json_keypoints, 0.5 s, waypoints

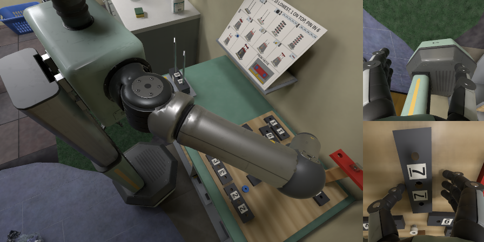R 438 -580 861, 0 2 -100, 19 98 2, 75, tips 0 -48 145, 23 46 147, 0 45 147, -23 45 146. L -22 362 471, -17 -12 -98, 96 -25 -13, 126, tips 0 76 145, 23 -74 147, 0 -74 147, -23 -74 147. Base. Camera -36 -481 1701, 34 38 -86, 77 -64 2
{"right": {"points": [437.7, -582.5, 980.6, 428.8, -626.8, 859.6, 447.0, -533.1, 861.6], "thumb": [0.0, -47.7, 144.9], "index": [23.0, 45.5, 146.9], "middle": [0.0, 45.5, 146.8], "ring": [-23.0, 44.6, 146.0]}, "left": {"points": [-1.6, 376.8, 588.8, 48.4, 344.1, 461.6, -91.8, 380.4, 481.1], "thumb": [0.0, 75.7, 144.9], "index": [23.0, -74.1, 146.5], "middle": [0.0, -74.1, 146.5], "ring": [-23.0, -74.1, 146.5]}, "base": [0.0, 0.0, 0.000]}

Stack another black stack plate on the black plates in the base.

{"right": {"points": [436.8, -582.5, 967.2, 429.2, -625.5, 846.1, 447.5, -533.9, 848.4], "thumb": [0.0, -45.8, 145.7], "index": [23.0, 44.5, 146.9], "middle": [0.0, 44.4, 146.8], "ring": [-23.0, 42.6, 147.0]}, "left": {"points": [-1.7, 376.8, 588.7, 48.3, 344.1, 461.5, -91.9, 380.4, 481.0]}, "base": [0.1, -0.2, 0.000]}
